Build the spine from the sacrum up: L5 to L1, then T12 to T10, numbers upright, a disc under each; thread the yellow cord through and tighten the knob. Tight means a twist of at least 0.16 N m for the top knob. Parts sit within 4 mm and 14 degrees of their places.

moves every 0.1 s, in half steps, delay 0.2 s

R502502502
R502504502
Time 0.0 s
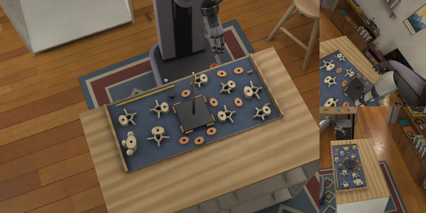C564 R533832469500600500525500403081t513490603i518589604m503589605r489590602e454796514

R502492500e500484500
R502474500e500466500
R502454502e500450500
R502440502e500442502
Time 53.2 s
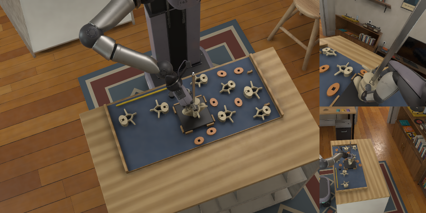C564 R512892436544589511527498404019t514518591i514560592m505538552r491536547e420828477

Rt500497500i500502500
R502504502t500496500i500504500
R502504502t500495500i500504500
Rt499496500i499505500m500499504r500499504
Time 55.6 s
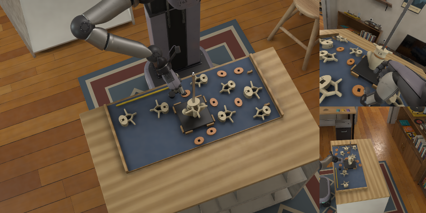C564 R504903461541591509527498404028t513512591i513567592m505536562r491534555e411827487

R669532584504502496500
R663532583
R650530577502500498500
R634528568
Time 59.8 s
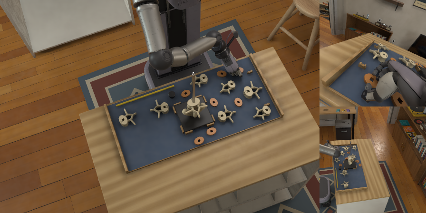C564 R563921487544589511525499403014t514520590i515557590m505536562r491534556e481854465

R500510502t500507498i500494499m500500499r500500499
R502502502t501515493i502487494m500500497r500500497
R498476494t502519491i503484492e490486492
R495444482i502488495m500500497e479464481
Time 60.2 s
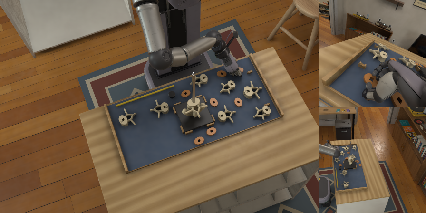C564 R563921488544589512526500403009t514523590i515553589m505536562r491534555e481853465

R485410465t500491505i498510506m500500502r500499502e463436471
R500504502t499490505m500500502e500498500
Ri498510505m500500503
Ri498504502
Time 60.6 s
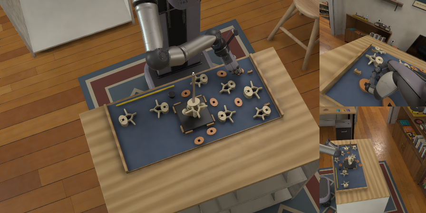C564 R562911484544589512525500403000t515531588i517547589m505536560r491534554e478849463

hold
hold
R488492500t500499500i500502500
R478474495t499490501i499510499
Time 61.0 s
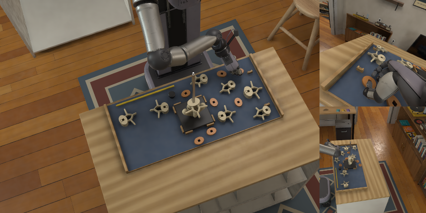C564 R562916487544589512525500403008t514524590i514554592m505536562r491533555e480851464

R472462493t498483503i498518503
R472462493t498484504
R480476495t499490503i499510503
hold
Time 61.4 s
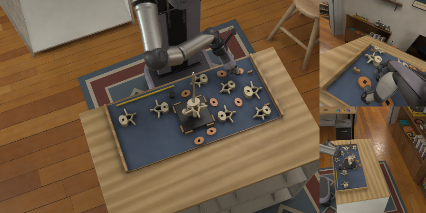C564 R559912486544589512525500403027t513513593i513567594m505536562r491533555e477849463

Rt500498500
hold
hold
R498508494500492500500
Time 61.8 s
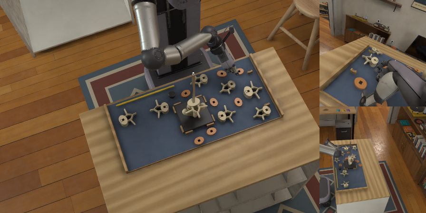C564 R557909485544589512525500403036t512506594i512573595m505536562r491533555e475846461

R496512490500484500500
R500522490498478500500
R504532494498476500500
R508534500498480500500
R508530502
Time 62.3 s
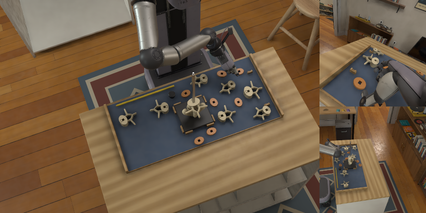C564 R557909484543589515532500405037t512506594i512573595m505536562r491533555e473844461

hold
hold
hold
R502508502
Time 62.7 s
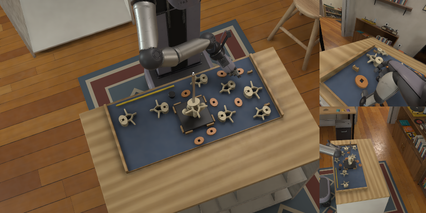C564 R558913484542589517540499408037t512506594i512573595m505536562r491533555e473844461

hold
hold
R508520504t500505496i500495496e504514504
R516534507502500502500e512522506
R524544509
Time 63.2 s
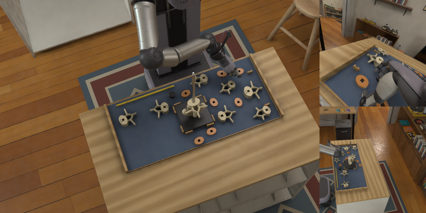C564 R558913484542589518540499408036t512506594i512573595m505536562r491533555e473845461

R526548509t501504499i501497499
R522542509
R516536509t501508499i501492498m500500498r500501498
R510526506t500502500i500498500m500501500r500501500
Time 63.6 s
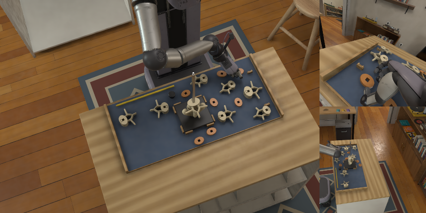C564 R561919485541589518540501408028t513512591i513567592m505536562r491533555e476848462

R506520504t500506499i500494499m500500498r500501499
Rt500497500i500503501m500500501r500500501
hold
hold
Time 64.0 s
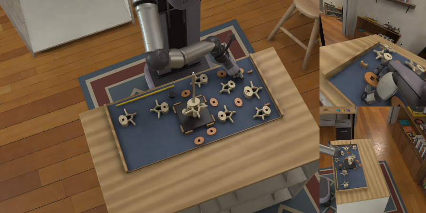C564 R563922486541589518540501408020t513517590i514562591m505537561r491534554e478851464

Ri499503501
Ri499503501
hold
Rt500503500i500497501
Rt501511500i500496500
Ri500495500
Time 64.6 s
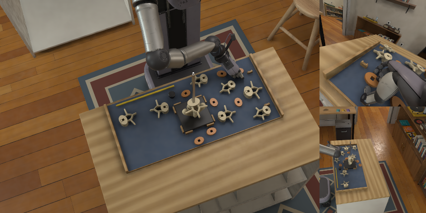C564 R563922486541589518540500408025t514513590i514564591m505537562r491534555e478851464

Ri501495500
Rt500501499i501496499
Rt500506497i502487495m500500498r500500499
R502508502t501515493i504480490m500500497r500500498
